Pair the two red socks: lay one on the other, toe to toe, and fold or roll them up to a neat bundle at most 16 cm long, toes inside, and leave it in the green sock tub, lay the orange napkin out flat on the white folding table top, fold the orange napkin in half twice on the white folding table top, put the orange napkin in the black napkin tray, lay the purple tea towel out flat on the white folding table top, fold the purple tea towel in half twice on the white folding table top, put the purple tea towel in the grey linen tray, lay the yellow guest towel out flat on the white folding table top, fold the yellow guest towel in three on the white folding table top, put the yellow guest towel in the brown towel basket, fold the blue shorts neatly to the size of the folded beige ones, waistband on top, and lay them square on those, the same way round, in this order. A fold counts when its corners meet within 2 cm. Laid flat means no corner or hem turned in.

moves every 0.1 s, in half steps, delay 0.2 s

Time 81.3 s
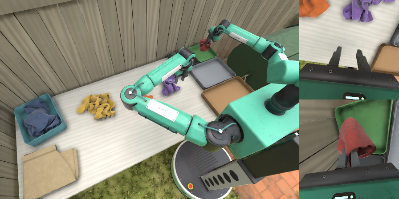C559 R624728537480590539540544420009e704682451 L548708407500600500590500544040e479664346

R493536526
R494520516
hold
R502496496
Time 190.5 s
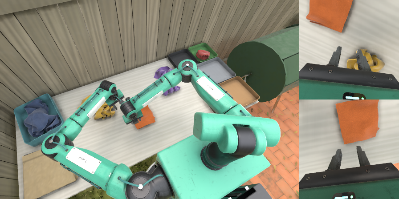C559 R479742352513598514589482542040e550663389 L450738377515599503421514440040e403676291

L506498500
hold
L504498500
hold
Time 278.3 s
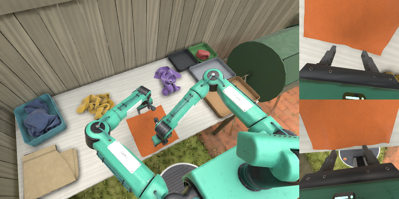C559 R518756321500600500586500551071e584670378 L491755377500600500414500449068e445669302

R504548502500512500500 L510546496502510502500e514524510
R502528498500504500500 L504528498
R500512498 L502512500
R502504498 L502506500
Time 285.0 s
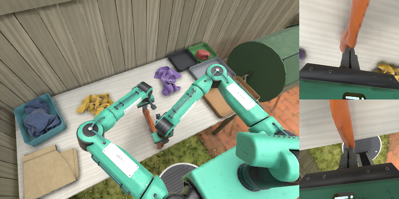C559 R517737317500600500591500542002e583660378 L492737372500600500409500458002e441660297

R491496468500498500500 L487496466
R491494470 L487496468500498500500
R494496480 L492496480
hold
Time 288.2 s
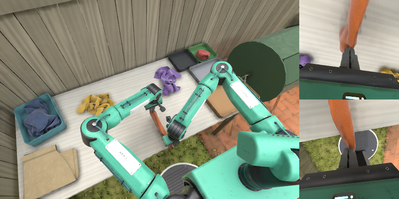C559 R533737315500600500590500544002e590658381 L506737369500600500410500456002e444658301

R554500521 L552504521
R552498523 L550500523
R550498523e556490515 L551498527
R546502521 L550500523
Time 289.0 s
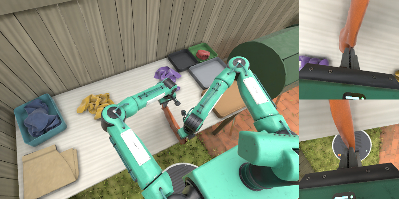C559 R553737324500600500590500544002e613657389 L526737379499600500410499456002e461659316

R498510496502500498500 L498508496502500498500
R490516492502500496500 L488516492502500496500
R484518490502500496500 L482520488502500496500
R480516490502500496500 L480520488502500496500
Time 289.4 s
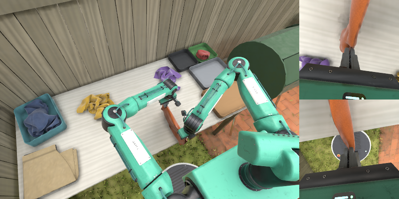C559 R553739325501600501590499544002e614658389 L527739379500600501410501456002e461660317

R478518488504500494500 L478520486504500492500
R476524485504500490500 L476520485504500490500
R472526483506500490500 L472522483504500488500
R472526483506500490500 L470526483504500488500
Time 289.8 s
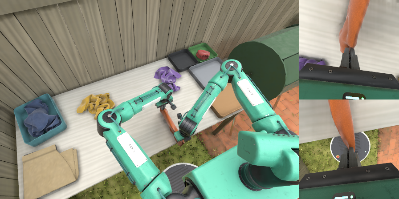C559 R548744323505600503590494544002e606660387 L522744376505600503410506456002e456664313

R472526483506500490500 L470526483506500490500
R472526483506500490500 L472526483506500490500
R474524485506500490500e447512475 L474524483506500490500
R474524483504500488500e449512473 L474524483506500488500e471520465
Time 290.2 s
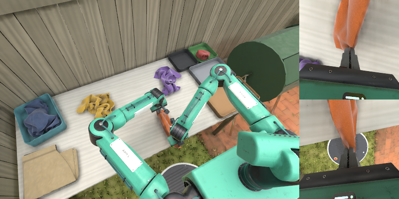C559 R542750320513599507589485543002e593664383 L516750373513599507411515457002e448669305

R472522485504500488500 L472524485506500488500
R474520485506500490500 L472524487504498488500
R478520488506500490500 L478522488504500488500
R482518488506500488500 L482518490506500488500
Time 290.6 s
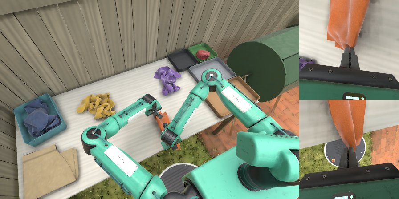C559 R536755317522597511587476543002e581667377 L509755370522597511413524457002e441673297

R482518490506500488500 L484514490506500488500
R482518490506498488500 L484514488506500488500
R484516490506500488500 L486514490506500488500
R484516492506500488500 L486514490506500488500
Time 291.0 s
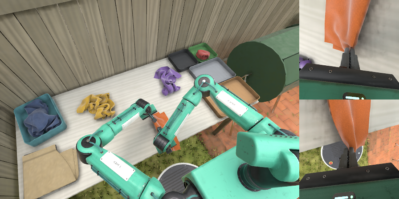C559 R531760314530594515584466541002e572671370 L505759368530594515415534458002e437678290

R484516492506500488500 L484514492506500488500
R484516490506500488500 L484516492508500486500
R484516490506500488500e475532469 L484516490508500486500
R484516490506500488500e483546474 L484514490506500488500
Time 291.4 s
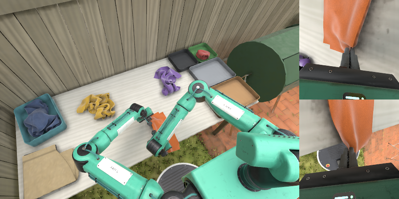C559 R527763312539590519581457540002e565674364 L501763366539590519419543460002e433683283

R486516492506500490500e483540474 L484514492504500490500
R488514492506500492500 L486514492504498492500
R488512492504498492500 L488512492504498492500
R490510492504498494500 L490512492504500492500
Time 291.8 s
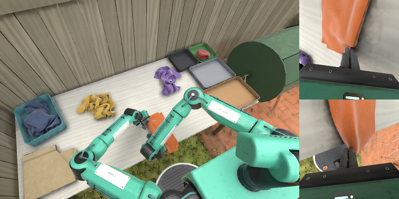C559 R524767311546586523577448537002e560682358 L497767364546586523423552462002e431687276

R496506496502500496500 L494508496
R500502498
L502498500
hold
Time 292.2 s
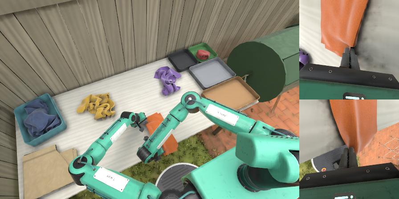C559 R522769309550583525574444537002e556684353 L495769363550583525426556463002e430690271

hold
hold
R502498500
hold
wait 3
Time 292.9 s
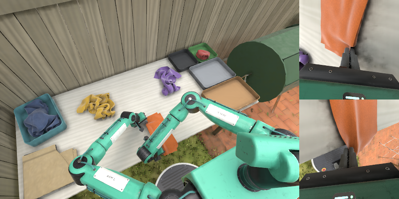C559 R522769309550583525575444537002e556684353 L495769363550583525426556463002e430690271

R502498500500500500514 L504498498500500500514
R502498500500500500506 L504496498500500500506
R502496500500500500509 L502496498
R500494498 L500496498500500500506
R500492498500500500510 L500494498500500500513
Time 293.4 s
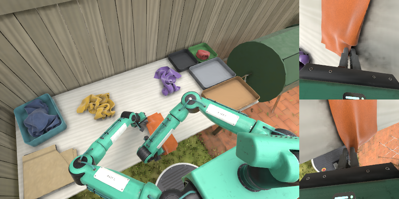C559 R522769310550583525574444537007e556684353 L495769363550583525426556463007e430690271

R500492498 L500492498
R500494498500500500506 L500494498500500500506
R500494498 L502492498e500492502
L500494498
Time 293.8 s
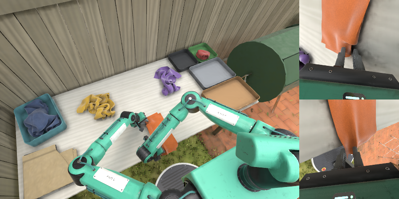C559 R521768309550583524574444537026e556684353 L495768363550583525426556463025e429690271

R496492496 L494490496
R490490492 L488490494
R486488492 L486488492
R486488492500500500504 L486488492500500500504
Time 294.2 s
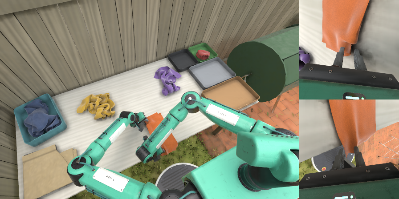C559 R520767309550583524574444537026e556683353 L494767363550583525426556463026e429688270

R486488492e494506490 L488488492
R488488492500500500497e498518492 L488488492500500502497
R494494494e508538498
Re516552502 L498496498500500500500
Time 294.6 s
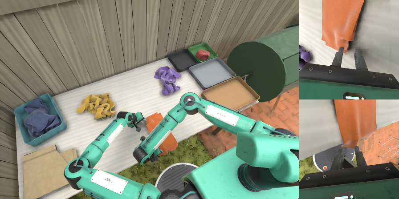C559 R517764307550583524574444537030e554683350 L490764361550583525426556463030e428687268

Re522560502 L502498498
Re522560498
R500496498e514546494 L500498498
R494494496502500500504e498514490 L494494496500500500504
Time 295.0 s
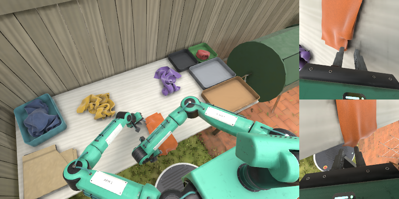C559 R516764307550583524574444537027e557693351 L489764361550583525426556463027e427687266

R488492494e488490488 L488490492
R486488490500500502497 L486488490500500500497
R488484492498500506500 L490486492498500504500
R492476494494500514504e502468520 L496476494494500514504
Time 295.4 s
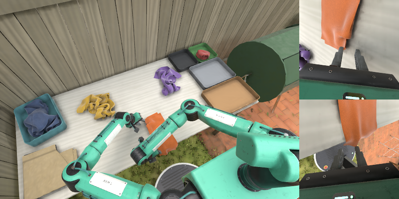C559 R514763306550583525574444537031e558697349 L487763360550583525426556463029e427686265

R496468498489500524509e511452538 L500466496489502524508
R500464498487500528500e525462545 L500462498487500528500
R502464498485500528504 L500464498485500528504
R500464498485500526500 L498464498485500528500
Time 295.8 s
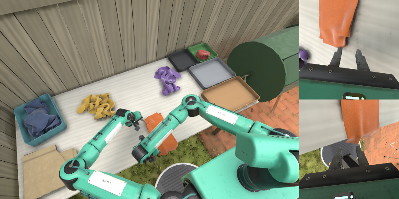C559 R512758305540590520580456539036e558691353 L486758359540589520420545461036e426681266

R500470498490500522500 L496470498489500524500
R500484498 L498482498494500514500
R502494498498500504500
hold
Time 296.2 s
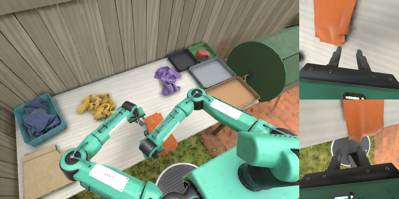C559 R512751305523597512587474543040e565688361 L485751358523596512413526457040e427673274

L502498500
hold
hold
R504500500 L506498500
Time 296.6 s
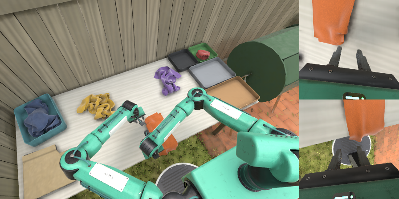C559 R511751304523597511587475543040e566688362 L485751358523597511413525457040e428672274

hold
hold
hold
R502496498 L504496498
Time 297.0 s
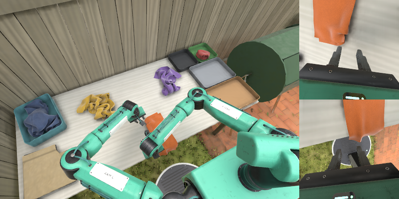C559 R512751305523597511587475543040e566688362 L485751358523597511413525457040e428672275

R502488498 L504488498e500486502
R504476500e498476500 L502474500e500472504
R504462500e500462500 L502460500e500464502
R502450500e500454500 L502450500e500458500
R502442498e498450500 L502442498e500452500
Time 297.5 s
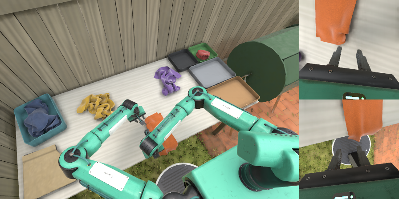C559 R512748305523597512587474543040e566686362 L485748358523597511413525457040e428669275

R502448498e498454500 L502446498e500456500
R502460500e500462500 L502458498e502464502
R502462500e500462500 L504462500e502464502
R504460500e500460500 L504460500e502462502
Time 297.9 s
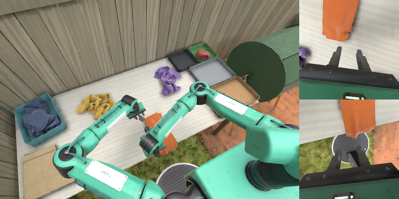C559 R512737304523597512587474543040e566676362 L485736358523597511413525457040e428659275

R504458498e500460500 L502456500e502460502
R502458498e500462500 L502458498e500462502
R502462498e500464498 L502464498e500466502
R502458500e500460500 L504458498e502462502
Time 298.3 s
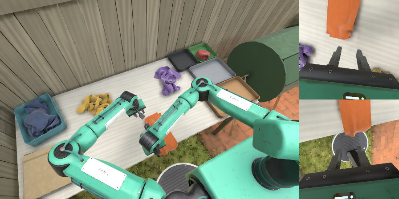C559 R512728305523597511587475543040e566667362 L485728359523597511413525457040e428651275

R504458500e500458500 L502454500e502460502
R504458500e500460500 L504458500e502460502
R504466500e500464498 L504466498e502464504
R502480498e500474498 L502478498e502476504
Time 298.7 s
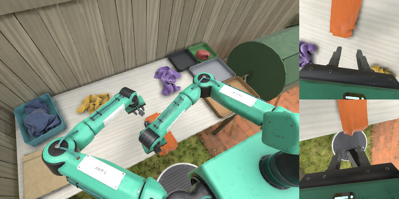C559 R512720305523597512587474543040e566658362 L485719358523597511413525457040e428642275

Le502490504
hold
hold
L504496500
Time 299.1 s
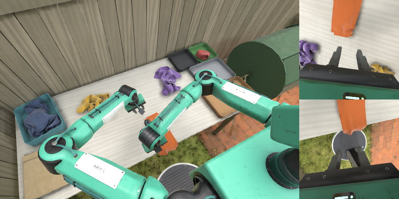C559 R512717304523597511587474543040e566653362 L485716358523597511413525457040e428637275

R504496500
R512500504500496500500 L508502494500494500505
R532512519500484500500 L514512482500482500500
R551522531500474500504 L521520472500470500500
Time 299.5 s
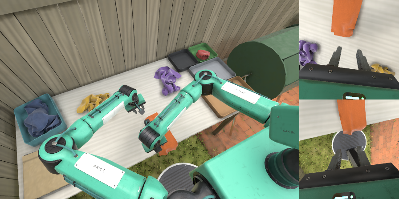C559 R512716305523597512587475543040e566653362 L485716358523597511414525457041e428637275

R561522535500468500500 L523522468500466500500
R561522533500468500500 L523524468502466500500
R559524531500470500500 L521524468502466500500
R559526529500470498500e543492531 L521524468500466500505
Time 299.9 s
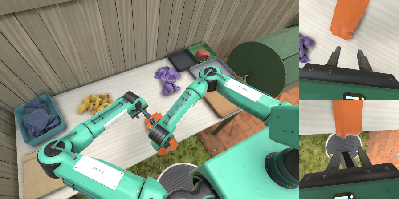C559 R522721311520597516576475559044e573653368 L489721353520597516425526439045e427639272

R561528529500468498500e543488529 L521526468500464500500
R559526529500468500500 L523524466500464500500
R559524531500470500500 L521524466500464500500
R559524531500470500500 L521524466500466500500
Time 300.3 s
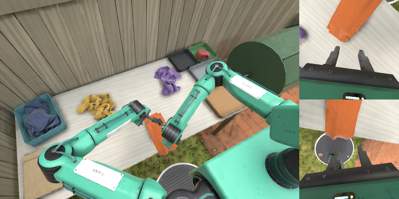C559 R534727318516597520561474575044e582652375 L493727347515596522443526422050e426642270

R557526533502470500500 L521524466500466500500
R555530531504470500505 L525528465504466500505
R554532523510470498500 L535532467512470500500e508540496
R552536515518468498497 L549534465518472500500
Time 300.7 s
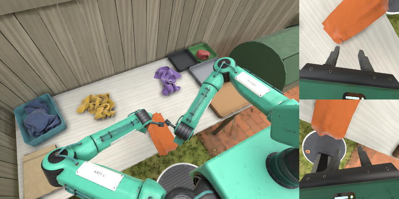C559 R546733325511596524542474587046e593651380 L497732340509596525465527410051e427648268

R548536511520468498500e490500496 L553534469520474500500
R548536509520470498500e488502494 L555534469522474498500
R546536509520472498500e488508494 L553532471522474498500
R550538509520470498500e496524492 L555534469522472500505
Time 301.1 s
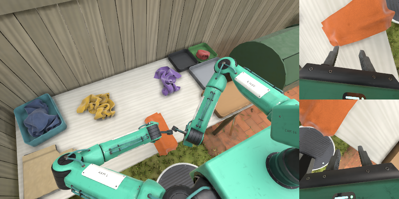C559 R557741329505593537521463590047e596651381 L506740333503592538484538409055e429659266

R548538509520470498500e518546494 L553532469522472500500
R548538509520470498503e538562497 L553530469522474500500
R548538509520470498500e550566497 L553532469522474500500
R546536511520470498500e554560495 L551532467522474500500
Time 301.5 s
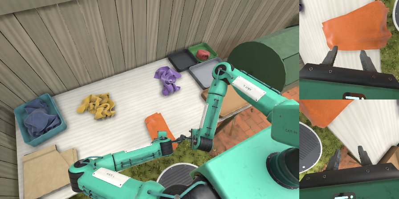C559 R566749331496586551500449586049e595656380 L517747326494585553502553415060e436676265

R546536511520468500500e558556495 L551532467522472500500
R542534507522472500500e554554491 L547530469522476500500
R530528501522480504500e540556483 L542526479526482505500
R516522494524486509500e531556477 L536524485528486511500
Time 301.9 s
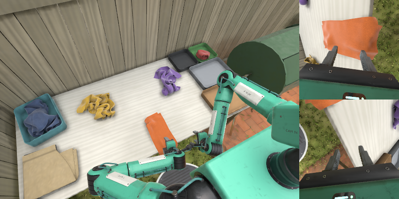C559 R576757333484578561481437576050e607670378 L528754320483576563518565427060e448694262

R510522492524488511500e537562471 L534526487528488513500
R512520494524488511500e547560469 L534524487528490513500
R512522492524488509500e549558469 L534524487530490511500
R510522490524490509500e545554465 L534522487530488511500
